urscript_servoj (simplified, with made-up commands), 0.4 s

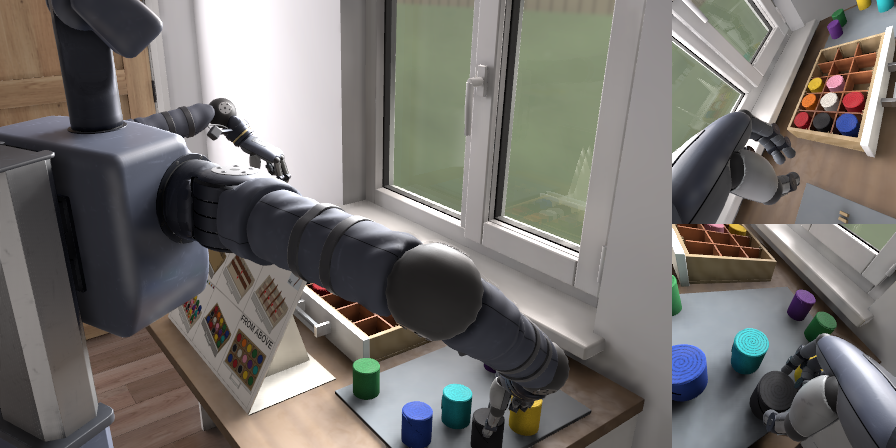R joints 83 108 -124 95 147 -30 -65, 305 -530 71, -3 26 -97, 98 19 2, 31, tips 15 15 124, 15 78 126, 7 44 74, -10 40 65, -21 39 59. L joints 77 35 -70 64 106 -67 -50, 654 158 243, 3 -9 -100, -31 95 -9, 16, tips 15 -31 125, 24 -62 125, 7 -63 125, -10 -40 66, -21 -39 60. Torso joints 718. Camera -529 -745 753, 79 48 -38, 51 -86 -2
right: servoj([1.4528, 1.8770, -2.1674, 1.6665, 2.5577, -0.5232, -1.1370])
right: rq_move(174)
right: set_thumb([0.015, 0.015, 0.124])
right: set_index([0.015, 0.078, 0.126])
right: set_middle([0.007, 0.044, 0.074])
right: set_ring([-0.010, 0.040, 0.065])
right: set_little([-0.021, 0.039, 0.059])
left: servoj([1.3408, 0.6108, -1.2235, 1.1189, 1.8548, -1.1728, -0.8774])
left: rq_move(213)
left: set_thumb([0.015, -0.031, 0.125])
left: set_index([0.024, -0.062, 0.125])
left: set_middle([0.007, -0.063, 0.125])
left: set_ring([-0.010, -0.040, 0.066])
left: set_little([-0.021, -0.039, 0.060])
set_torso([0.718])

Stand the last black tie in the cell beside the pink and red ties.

right: servoj([1.4475, 1.8800, -2.1583, 1.6694, 2.5519, -0.5260, -1.1305])
right: rq_move(217)
right: set_thumb([0.016, 0.029, 0.122])
right: set_index([0.016, 0.065, 0.123])
right: set_middle([0.007, 0.044, 0.068])
right: set_ring([-0.010, 0.040, 0.060])
right: set_little([-0.020, 0.040, 0.055])
left: set_thumb([0.015, -0.032, 0.125])
left: set_middle([0.007, -0.064, 0.125])
